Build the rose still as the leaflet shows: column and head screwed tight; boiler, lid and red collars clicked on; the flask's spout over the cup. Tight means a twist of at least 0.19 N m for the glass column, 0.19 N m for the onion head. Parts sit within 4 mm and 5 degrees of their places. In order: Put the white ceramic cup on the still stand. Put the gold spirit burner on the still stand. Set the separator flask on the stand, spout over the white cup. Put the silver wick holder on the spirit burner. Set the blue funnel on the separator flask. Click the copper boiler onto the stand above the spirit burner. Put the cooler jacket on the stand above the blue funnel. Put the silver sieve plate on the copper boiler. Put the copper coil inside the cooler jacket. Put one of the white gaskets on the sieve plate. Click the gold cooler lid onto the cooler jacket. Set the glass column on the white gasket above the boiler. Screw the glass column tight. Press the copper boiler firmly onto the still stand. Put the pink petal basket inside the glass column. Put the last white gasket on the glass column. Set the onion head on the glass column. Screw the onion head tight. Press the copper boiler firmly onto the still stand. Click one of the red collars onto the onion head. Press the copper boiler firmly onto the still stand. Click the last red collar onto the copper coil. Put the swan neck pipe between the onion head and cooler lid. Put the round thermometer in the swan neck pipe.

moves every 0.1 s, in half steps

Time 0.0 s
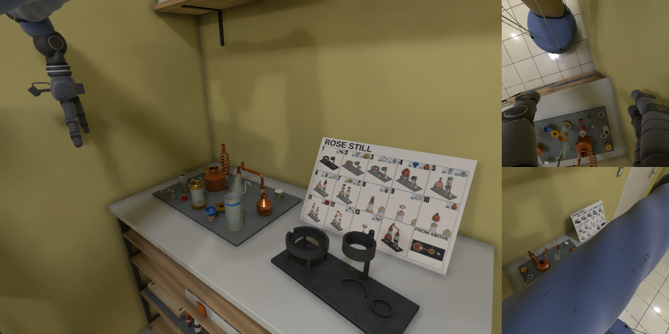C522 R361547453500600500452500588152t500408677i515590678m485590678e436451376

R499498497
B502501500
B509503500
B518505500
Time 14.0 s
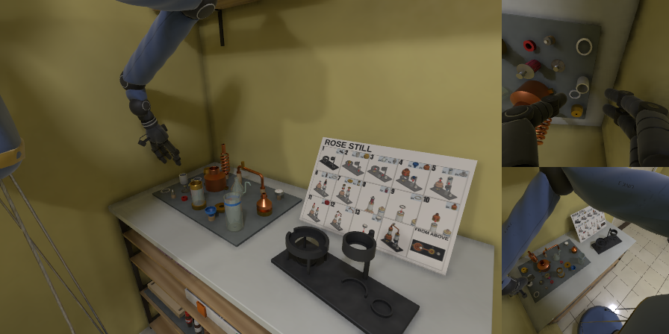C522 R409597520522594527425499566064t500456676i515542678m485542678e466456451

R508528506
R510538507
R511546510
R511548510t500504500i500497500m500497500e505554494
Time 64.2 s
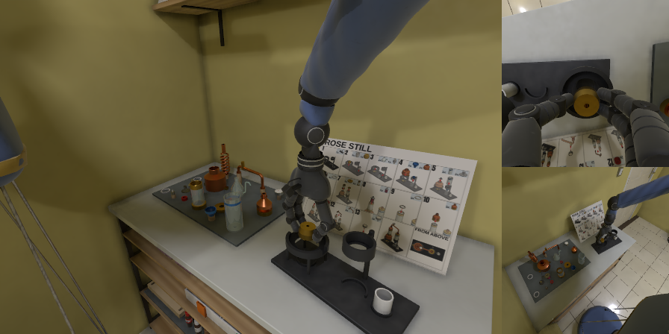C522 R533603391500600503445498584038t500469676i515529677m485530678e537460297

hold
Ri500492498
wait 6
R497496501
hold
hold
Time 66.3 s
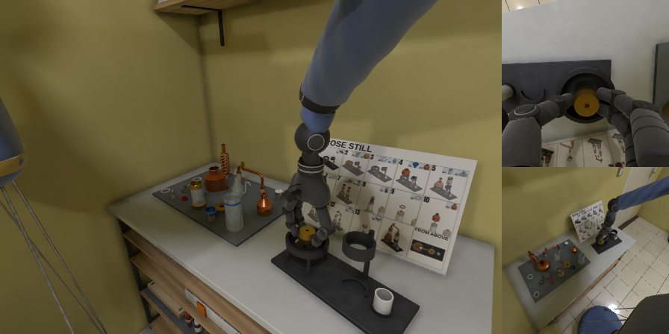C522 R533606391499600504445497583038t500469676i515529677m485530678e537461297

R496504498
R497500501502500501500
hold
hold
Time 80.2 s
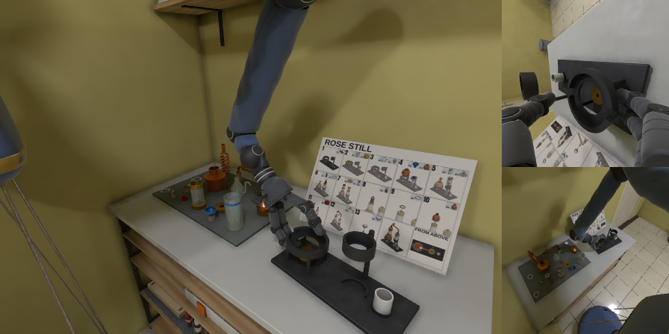C522 R531609394548568444457574552105t500435677i515563678m485563678e523461395

R480476522
R477466524e488478523
R477458524e484464528
R475450528504500502500e483450525
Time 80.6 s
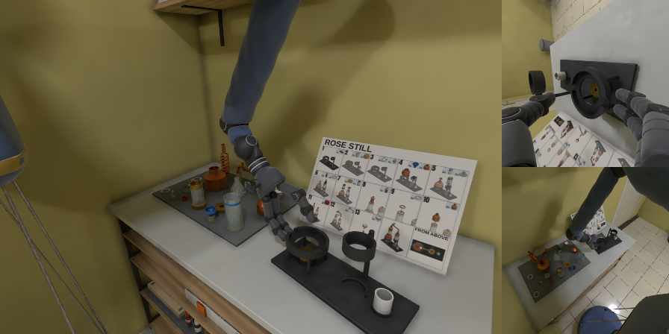C522 R526602399548568445457573552105t500435677i515563678m485563678e520456399

R476444531507500504500e489438513
R473446531511498505500e497440496
R472448535515498505500
R467452539521496508500
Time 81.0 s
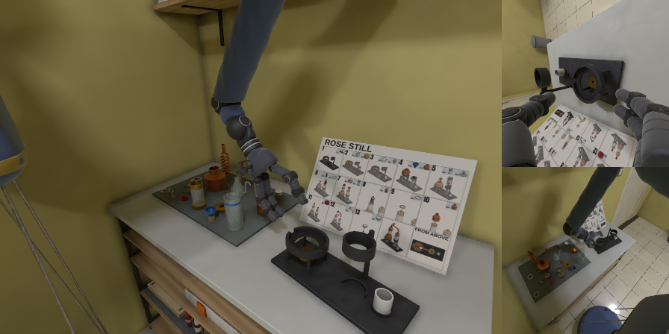C522 R521592406547575452454566559105t500435677i515563678m485563678e519442399

R464454545524496510500
R463456544528496512500
R462456546528494512500e520452441
R464460547529494510500e518458446
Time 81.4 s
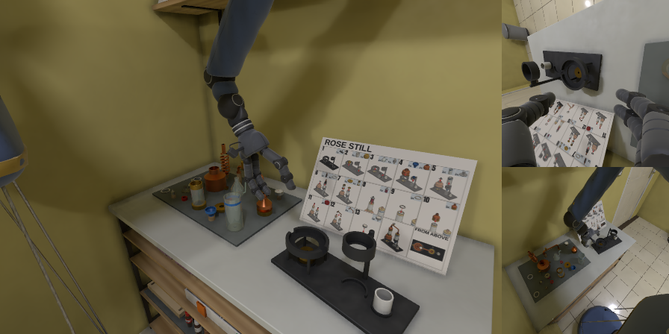C522 R513583417542586470446550568105t500435677i515563678m485563678e523431389

R460466549529494510500e525482441
R457472555530492508500e524498447
R455480556529492505500
R450488560528492503500
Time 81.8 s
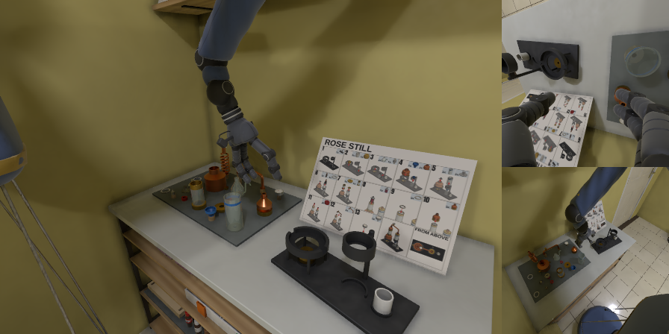C522 R504578429539592491441532574105t500435677i515563678m485563678e526428381

R447494563527490500500
R443498566527490500500e497512510
R440498566528490498500e498520513
R441500569528488498500e504538511
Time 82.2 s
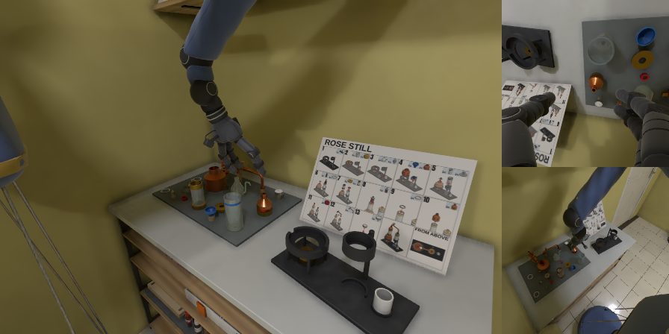C522 R493578444540591512435519574105t500435677i515563678m485563678e525430384

R442502572528488498500
R444504568526490497500
R442508563524490496500e499554520
R447510558521490497500e506574510
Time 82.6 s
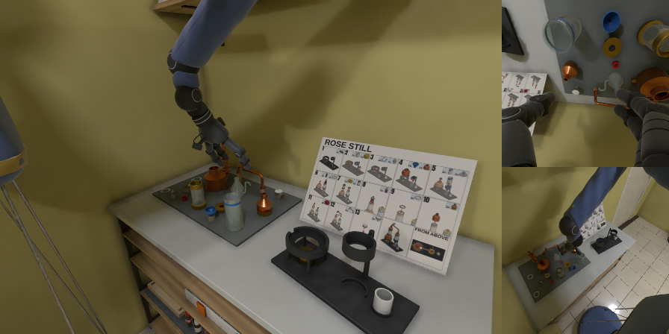C522 R481579459540587530430507571105t500435677i515563678m485563678e523438391

R453514555520490496500e502566514
R456518552518492495500e490548529
R456522548516492495500e484542532
R462518541513492495500e487534527
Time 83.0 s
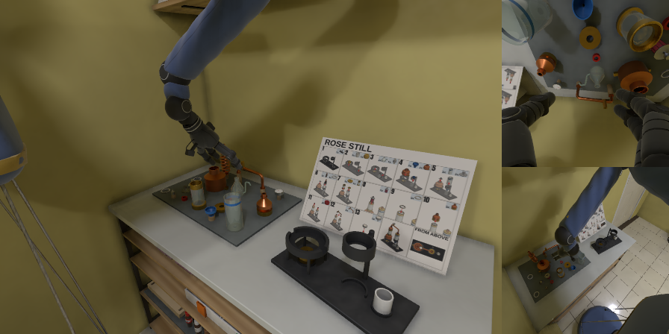C522 R473584470540581542427501568105t500435677i515563678m485563678e521448398

R470514534511494496500
R477508524508496497500
R481508515505498498500
R488504507
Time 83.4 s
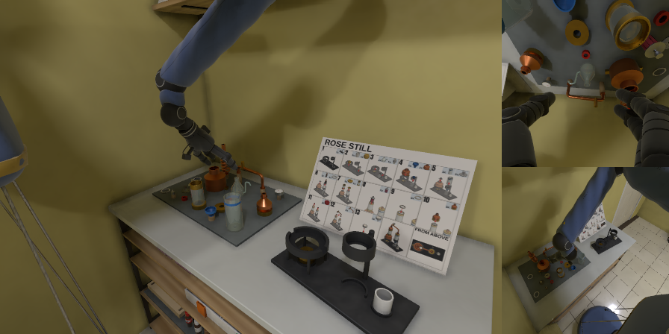C522 R469586475540579547425499566105t500435677i515563678m485563678e518453403

R492500503
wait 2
Ri500501500
Rt500495501i500505501m500504501
Rt500487502i500513502m500513502
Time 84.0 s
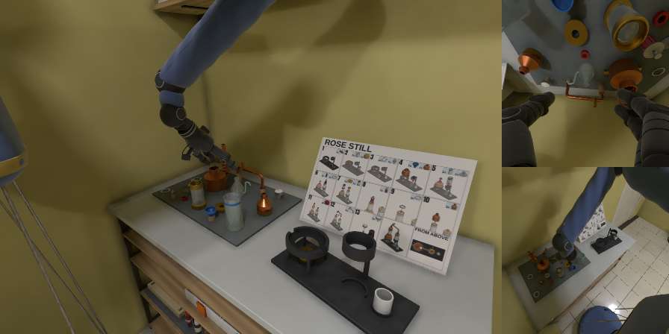C522 R468586476540578547425499566111t500433678i515566679m485566678e517453404

Rt500479501i500520501m500521501
Rt500480499i500517499m500521499
Rt500488499i500514498m500514498
Rt500492498i500509498m500507499
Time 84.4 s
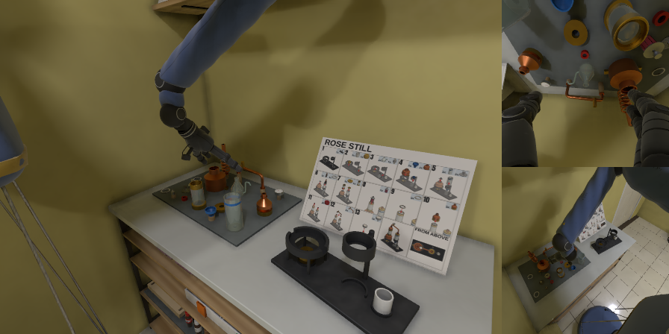C522 R468586476540578547425499566152t500411678i515587679m485589678e517453404

hold
Rt500498499i500502500
Rt500504500i500496500m500495500
R498500504500502500500t500503501i500497501m500497501
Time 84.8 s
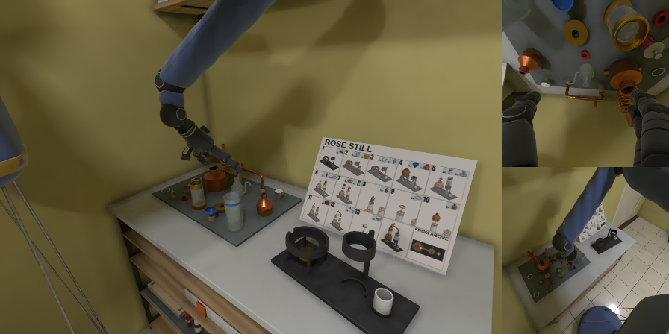C522 R468586476540578547425499566152t500410677i515588678m485588678e517453404

R498504508500504500500t500503500i500497500m500498500
R497508510500508500500t500509500i500491500m500492500
R498512513500512500500t500504500i500499500m500499500
R500516518500516500500t500502501i500498501m500498501
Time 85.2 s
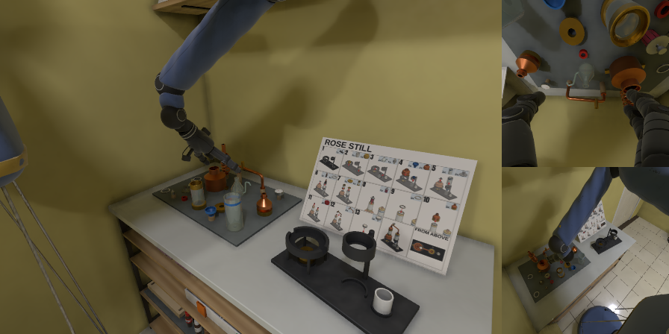C522 R469588478543579544430498571144t500417677i515584679m485584679e515455407

R501518521498520499500t500502499i500496499m500496499
R501520521498520499500t500509499i500489499m500490499
R499520520498518499500t500509499i500490499m500491499
R503520517500514500500t500509499i500489499m500490499e482518522
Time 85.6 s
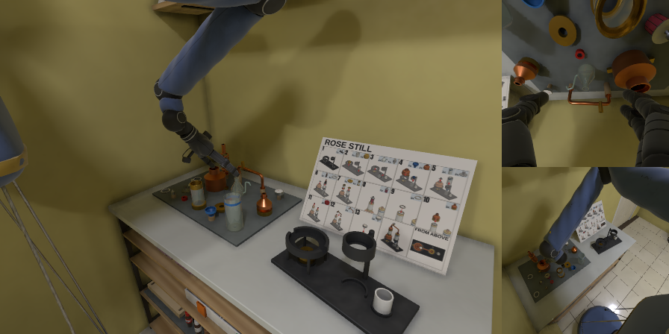C522 R470593482549579537440499580127t500424677i515574678m485575678e509460415

R504518515500510500500t500506500i500488500m500488500
R505516512500508500500t500505500i500487500m500488500
R504516511t500506500i500487500m500488500
R506516510500502500500t500507500i500487500m500488500
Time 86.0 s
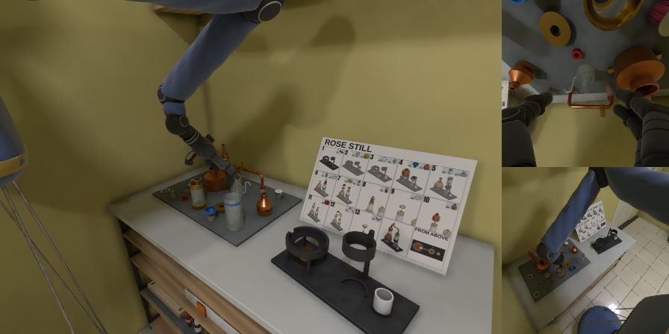C522 R472598485550579535444499583105t500432677i515558678m485560678e507463418

R508516506t500508500i500487500m500488500
R508514506t500509500i500487500m500488500
R506510505t500509500i500488500m500488500
R504506504t500509500i500488500m500488500
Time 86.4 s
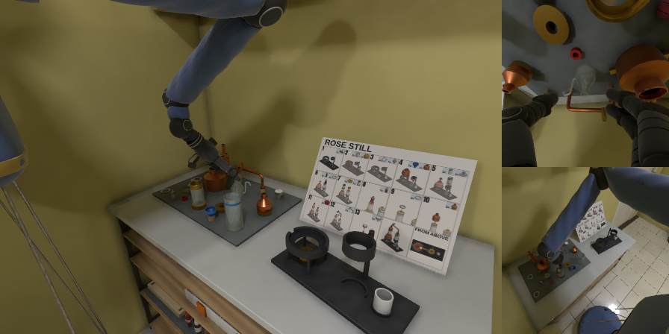C522 R474601486550579534444499583080t500442677i515544678m485546678e507466417

R501502503t500509500i500488500m500488500
Rt500510500i500488500m500488500
Rt500512500i500489500m500488500
Rt500512500i500495500m500490500
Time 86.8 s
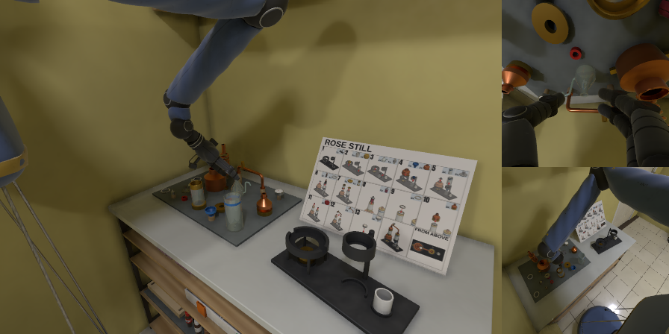C522 R474601487550579535444499583054t500455677i515530678m485532678e508466417

Rt500512500i500496500m500495500
Rt500512500m500497500
Rt500504500i500499500m500499500
Rt500502499i500496499m500496499
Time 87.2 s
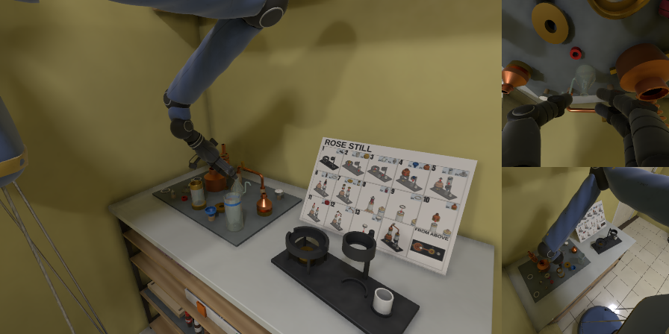C522 R474601487550579535444499583040t500466677i515528678m485528678e508466417

Rt500504500i500499500m500499500
Rt500503500m500499500
Rt500505499i500499500m500499500
Rt500503500i500501500m500501500
R497498501i500499500m500499500
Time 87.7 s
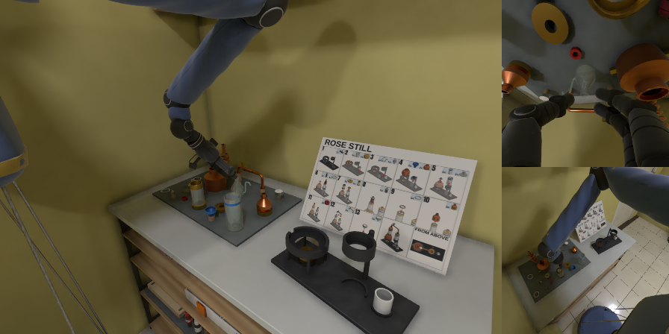C522 R474601487550579535444499583034t500470676i515526678m485527678e508466417

Ri500501500m500501500
R500496500497500501500
R502496501495498506500
R504496502493496510500
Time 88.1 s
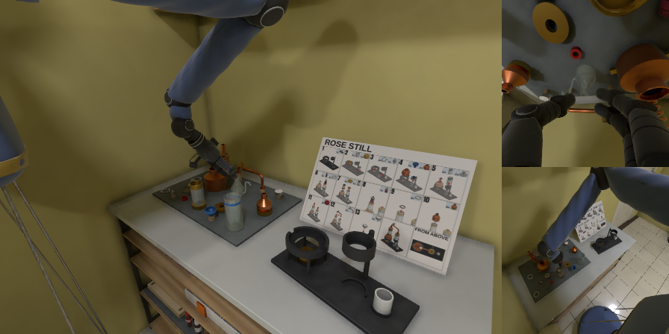C522 R475601487548581533444500583034t500471677i515527678m485527678e509466415

R506494501489494513500e528484467
R507492504487494518500t500503499i500498500m500498500e530480461
R508492506485492522500t500501500i500501500m500501500
R509494504482492522500t500503500i500499500m500498500
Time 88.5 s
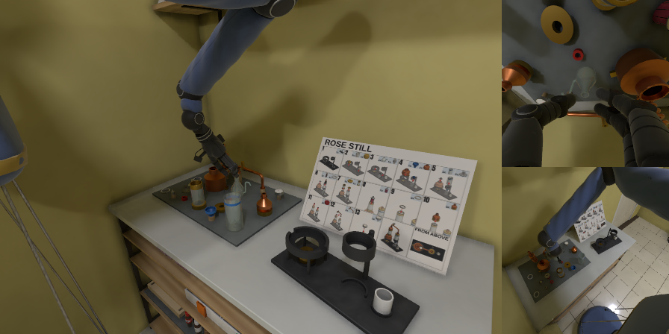C522 R476601488537589527440500580032t500472676i515526678m485527678e514462408

R511494505482492522500t500499500i500501500m500500501
R510494507484492523500t500502500i500498500m500497500
R511494505485492522500t500500501i500499500m500499500
R511496505485490522500t500503500m500498499
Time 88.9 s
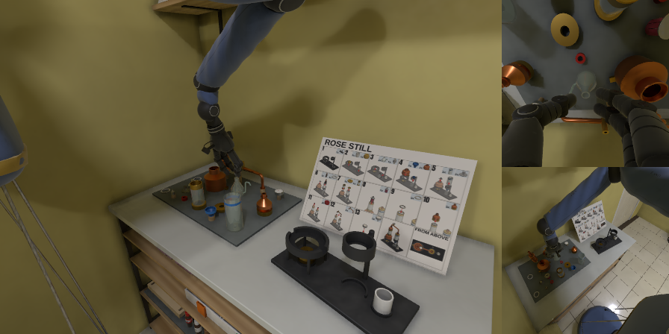C522 R479600489521596518436500576030t500473676i515526678m485525678e518461402

R508500506485490522500t500499500i500501500e509500487
R509504504486492520500t500499500i500499501m500500501
R508506506487494518500t500499500m500500501
R507508504490494515500i500499500
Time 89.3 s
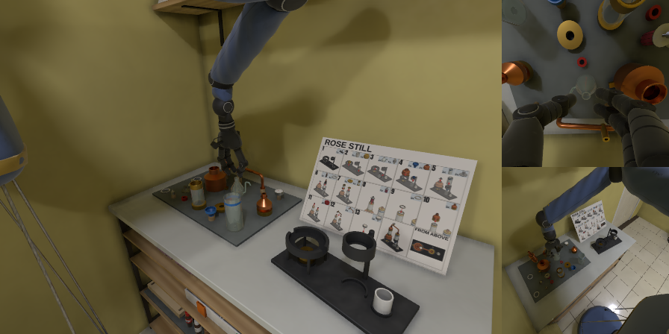C522 R481602489506599508431498572030t500473677i515526678m485525678e519461401

R503508504491494513500t500501500
R502508501493496510500i500499500
R501504503
R500500500499500502500
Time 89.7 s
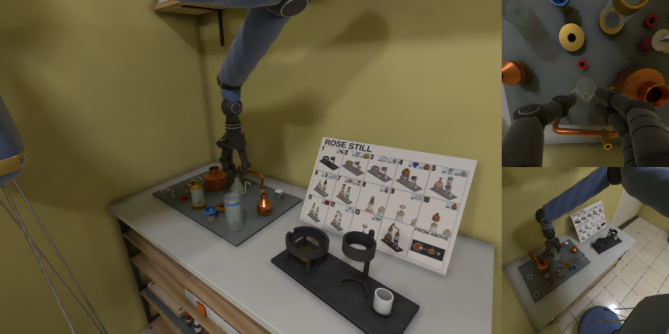C522 R482604490499600503429497570028t500474677i515525678m485525679e519463401

hold
R498498499
hold
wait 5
R497500501
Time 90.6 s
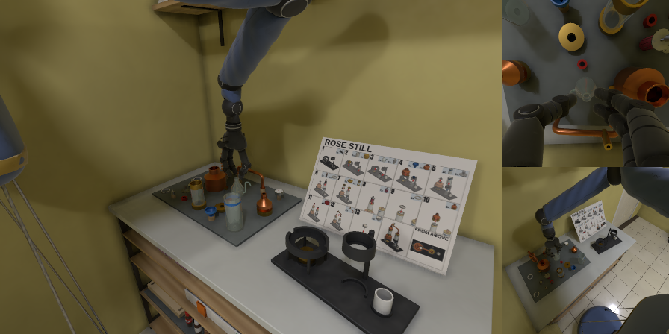C522 R482604490498600503429496570028t500474677i515524678m485525679e519463401

R496504500
R496510498
R498512499
R498514499
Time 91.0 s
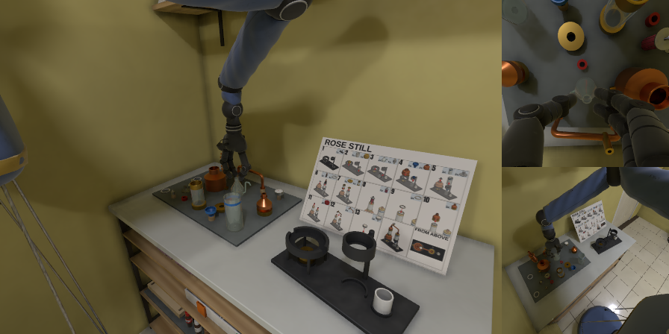C522 R482606490498600503429496570028t500474677i515524678m485525679e519465401

R496514498
R496510500
R497506501
R497502501
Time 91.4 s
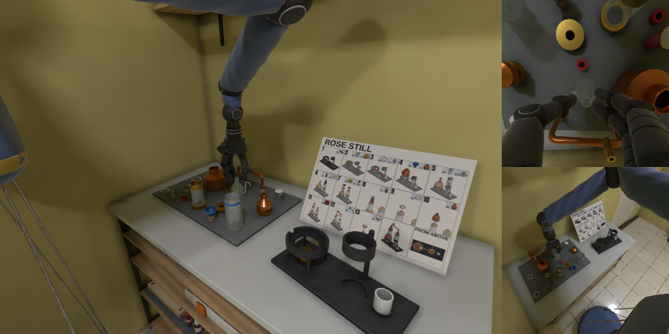C522 R481609490498600503429496570028t500474677i515524678m485525679e518467402

hold
hold
Rt500504500i500495500m500495500
Rt500505500i500494500m500494500
Rt500505500m500494500
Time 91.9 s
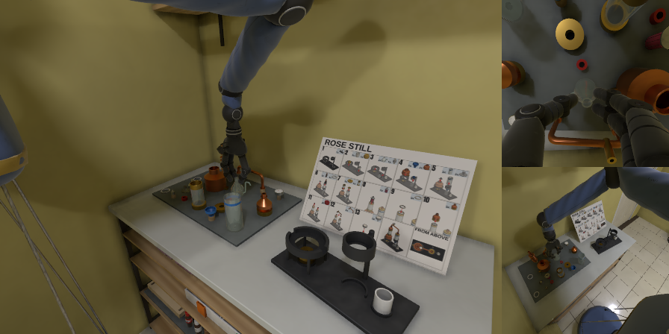C522 R481609490498600503429496570022t500477677i515521678m485521679e518467402

Rt500505500i500494500m500494500
Rt500505500i500494500m500494500
Rt500505500i500494500m500494500
Rt500505500i500494499m500494499
